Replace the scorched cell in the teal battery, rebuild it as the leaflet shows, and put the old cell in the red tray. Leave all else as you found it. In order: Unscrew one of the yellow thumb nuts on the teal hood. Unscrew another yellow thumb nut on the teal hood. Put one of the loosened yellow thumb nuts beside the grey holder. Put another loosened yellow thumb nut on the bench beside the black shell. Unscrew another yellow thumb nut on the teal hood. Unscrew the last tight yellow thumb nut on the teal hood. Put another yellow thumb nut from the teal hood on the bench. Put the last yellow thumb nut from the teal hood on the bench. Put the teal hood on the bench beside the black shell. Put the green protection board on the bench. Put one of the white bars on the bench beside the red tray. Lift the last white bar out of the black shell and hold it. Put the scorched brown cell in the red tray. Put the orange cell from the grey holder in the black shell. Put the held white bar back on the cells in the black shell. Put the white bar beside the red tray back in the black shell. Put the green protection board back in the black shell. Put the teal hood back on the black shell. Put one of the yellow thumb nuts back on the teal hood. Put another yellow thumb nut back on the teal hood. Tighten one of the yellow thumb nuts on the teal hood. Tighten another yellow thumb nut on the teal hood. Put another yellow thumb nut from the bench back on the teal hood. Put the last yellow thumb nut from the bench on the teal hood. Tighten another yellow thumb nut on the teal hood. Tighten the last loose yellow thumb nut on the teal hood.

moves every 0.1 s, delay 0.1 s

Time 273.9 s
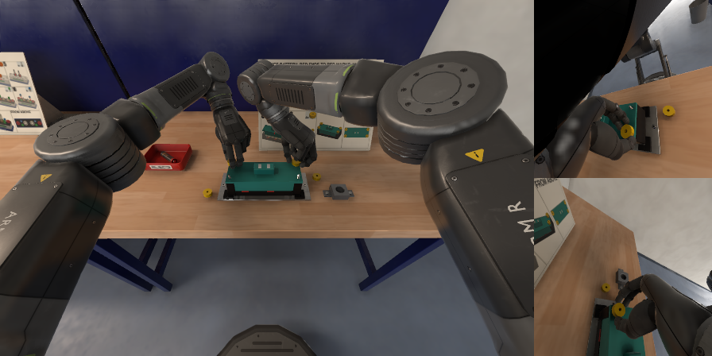C545 R523579347501600499592498461023t511528624i526564625m507567625r490543556l478542551e548522298 L476581348499600499450501587023t521472624i524432625m506437624r490457556l478458551e437541304 E500536

R510483501500481500500t503494500i498510500m500505500r500499503l500499503e517486496 L491482491500481500500t495506500r500501504l500501503e466489493
R515489501500468501500i498505500r500498506l501498505 L486487487500469500500m500495501r500502507l501502505e443495485
R518494501501458501500m499501500r500499504l500500503 L483492484500459500500r500501504l501500503e429497475
R521497500501452500500r500500504l500500503 L480496481500451500500t499500500r500499504l500500503e425498467
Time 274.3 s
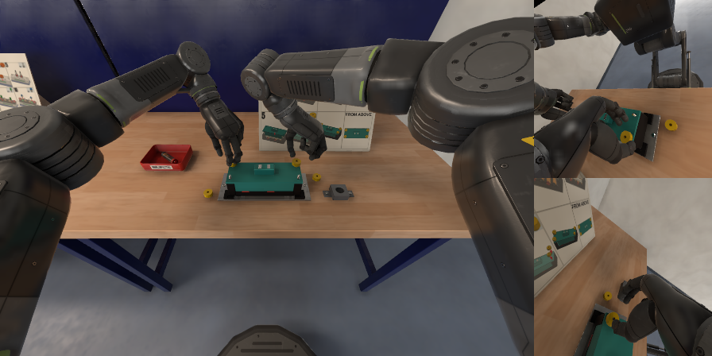C545 R528574348501600499600499494037t514521624i524573625m507573625r490541561l478540556e554516296 L472576345499600499425500566037t516479624i524427625m507427625r490459562l478460555e423536300 E500536

R523498500500449500500r500500503l500500502 L480497481500448500500t499500500r500500502l500500502e430495458
R522502501500448500500t501500500 L481500482500447499500r500500502
R520508501500448500500r500500502 L483505483500447499500
R516513500500451500500r500500502l501500501e555509483 L486510486500450499500r500501501l501500501e462494459
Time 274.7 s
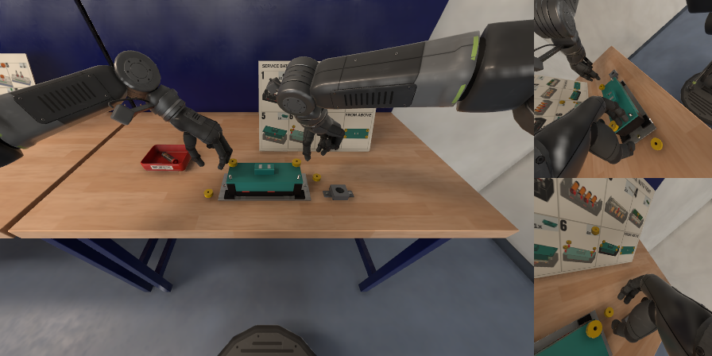C545 R537575350501600501577499564037t515521624i524573625m506573625r490541564l478540558e577509290 L464576338500600499400499496037t515479624i524427625m506427625r490459564l478460558e394534285 E500536

R513515499500454500500e549514484 L490512489501454499500r500501501e476486465
R510516499500457500500r500499501e544518485 L493514491500456500500e485484474
R506516499500460501500l500499501e537521487 L496516494500459500500r500500501l500501501e493486485
R504516499500461501500e531522489 L497519497500461500500e500488494
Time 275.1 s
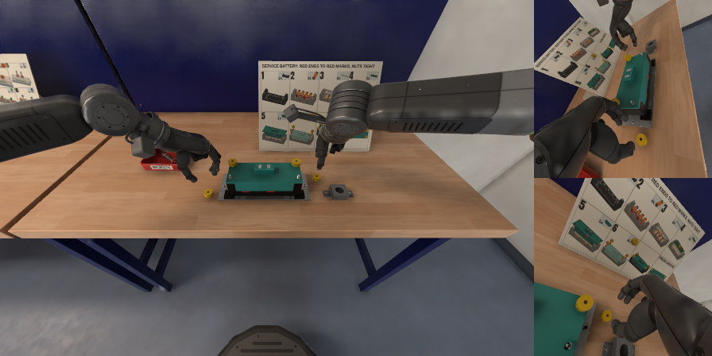C545 R541581351501600501520499598037t515521624i524573625m506573625r490540566l479540559e598515283 L460582334500600499425500434037t515479624i524427625m506427625r490460566l479460559e381530270 E500536

R502518500500465501500e525523492 L498519498500465500500
R501520500500470501500e517521496 L500519499500469500500
R501515500500480500500 L500514500501478500500
R502506500500492500500 L500506500
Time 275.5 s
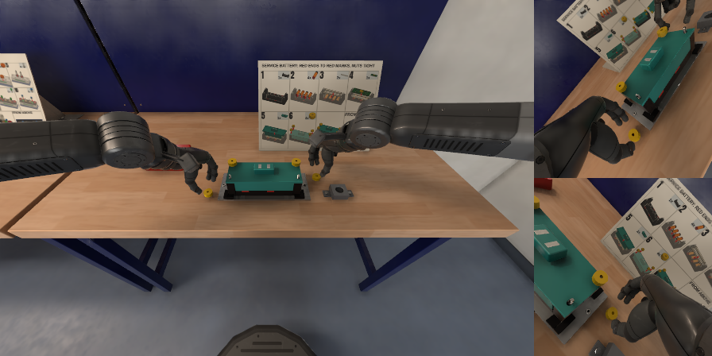C545 R541589351500600501472499596037t515521624i524573625m506573625r490540566l479539560e609523279 L459591334501600500464500407037t515479624i524427625m506427625r490460566l479461560e382525270 E500536

R500500499
L500498499500500500500
hold
R500504499500500500500 L500503499
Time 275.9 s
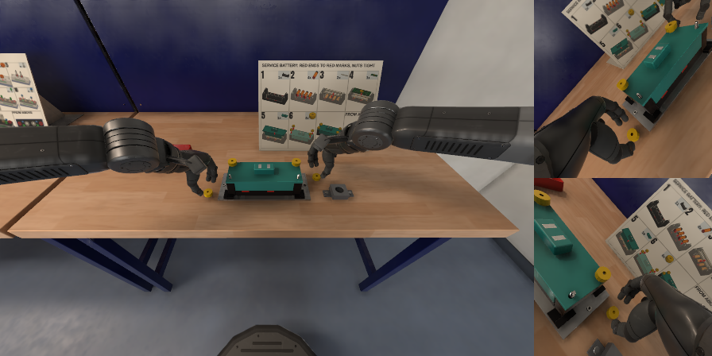C545 R541589351500600501469499595037t515521624i524573625m506573625r490540566l479539560e610525279 L459591334501600500468500405037t515479624i524427625m506427625r490460566l479461560e383525271 E500536

R500510498 L500510499
R499512498 L499513499
R499509499 L499510499
R499507499 L499507499
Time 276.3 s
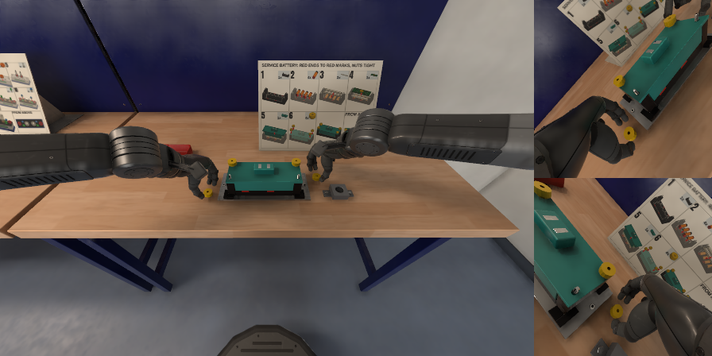C545 R541594351500600501469499595037t515521624i524573625m506573625r490540566l479539560e610526280 L459596334501600500468500405037t515479624i524427625m506427625r490460566l479461560e383527271 E500536

R500506499 L499507499
R500505499 L500505499
L500502499
hold
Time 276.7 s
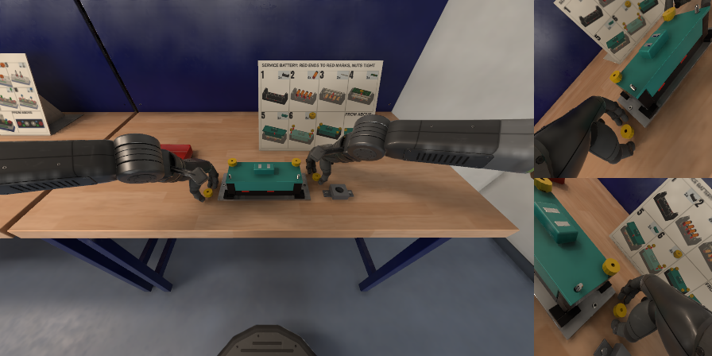C545 R541596351500600501469499595037t515521624i524573625m506573625r490540566l479539560e610528280 L459598334501600500468500405037t515479624i524427625m506427625r490460566l479461560e383529272 E500536

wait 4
R501498500
hold
hold
R500499499t500499500
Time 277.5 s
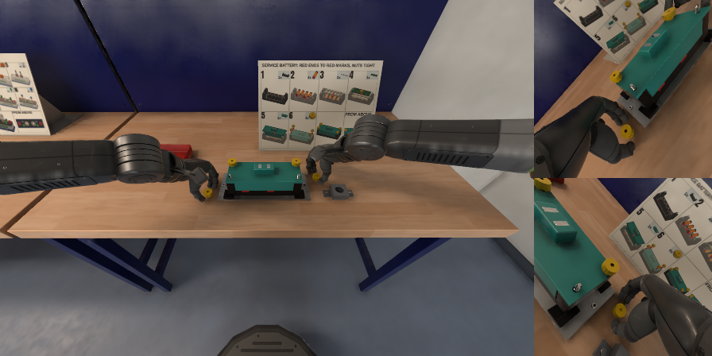C545 R541596351500600501469499595037t515521624i524573625m506573625r490540566l479539560e610528280 L458598334501600500468500405037t515479624i524427625m506427625r490460566l479461560e383529272 E500536

Rt500504500i500495500m500495500 L501499500t500495500i500505500m500505500
R500500499 L501500500
Rm500495500 Li500505500m500505500
Rt500503500i500495500m500495500 Lt500496500i500505500m500505500
R499499499t500503500m500495500 Lt499496500i500505500m500505500
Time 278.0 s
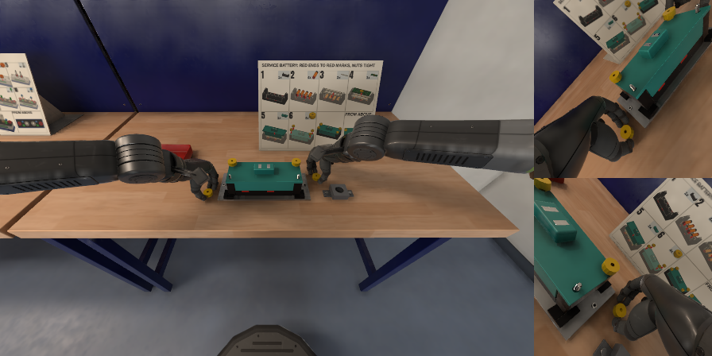C545 R541596351500600501469499595028t515525624i524568625m506568625r490540566l479539560e610528281 L459599334501600500468500405027t516474624i524432625m506432625r490460566l479461560e383529272 E500536

Ri500495500m500495500 Li500505500m500505500
R500499499t500503500i500495500m500495500 Lt500496500i500505500m500505500
Rt500504500i500495500m500495500 Lt500501500i500500499m500505500
Rt500499500i500495500m501500500 Lt501496499i500502499m500502499
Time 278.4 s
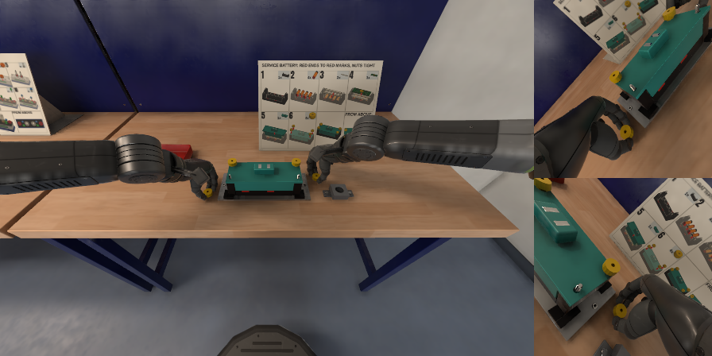C545 R541596351500600501469499595021t515527624i524562625m506563626r490540566l479539560e610528281 L459599334501600500468500405020t515472625i524437626m506437626r490460566l479461560e383529272 E500536

Rt500501500i500499500m500498499 L499499499t501487496i499505498m500504497r500500498l500499498
R500495499t501509498i499497499m500495498r500500499l500500499 L499494498t501482495i499508498m499505497r500500497l501500497
R500489499t502518495i499494497m499492496r500500497l501500497 L500488498t501486497i499506499l501499497
R501479499m500493497 L501479498t501486496i499508498r500500497l501499497
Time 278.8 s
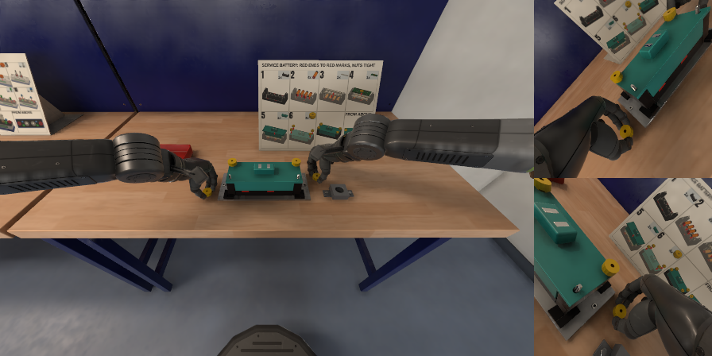C545 R541595351500600501469499595019t515527624i524561626m506562625r490540566l479539559e610528280 L458597334501600500468501405018t515470624i524437625m506438625r490460564l479461558e383529272 E500536

R501475499t501516496i499493498m500492497r500500497l501501497e500488495 L501476498m500507498r500500497e501488495
R501481499r500500497l501500497 L501481499l500500498
L500492499499500500500m500507497r500500497l500500498
Rt500514496m499491497r500500497l500500498
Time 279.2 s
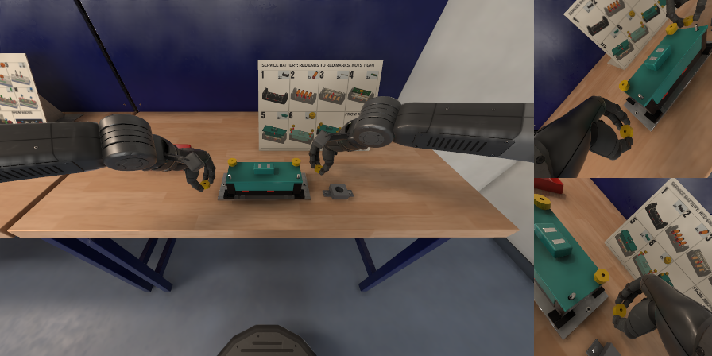C545 R541587351500600501469499595018t516529624i524561625m507562625r491540562l479539555e610524279 L459590334501600500468500405018t515470624i524437625m506438625r490460561l479460555e383525270 E500536

Lr500499497l500499498
Rr500500497l500500498
hold
R500494499500491500500r499501498l500501498 L500495499501491500500r499499498l500499498
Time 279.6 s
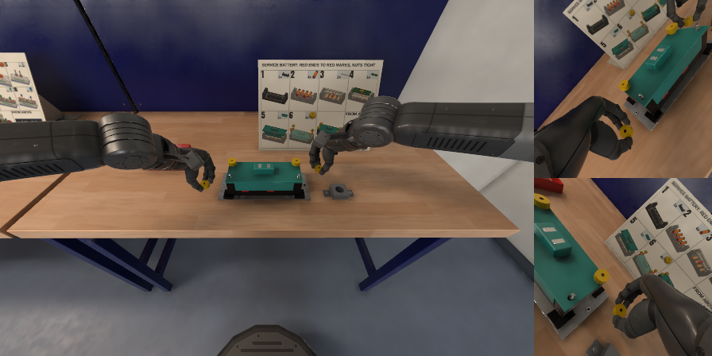C545 R541588351500600501469499595017t516529624i524560625m506561626r491540559l479539553e610524279 L459590334501600499468500405017t515470624i524437625m506438625r490459558l479459553e383525270 E500536

R499486500500477500500 L500487499500477500500
R499479500500466500500 L502481499500466500500
R497475497500460500500t501516495i498492497r500501499l500501499e507528505 L503477500500460500500t501485495i498509497r500499499e530472516
R495474494500457500500t501519495i498491497m500490496e500531511 L505476501500457501500t502482494i498510497m500508497e539468519
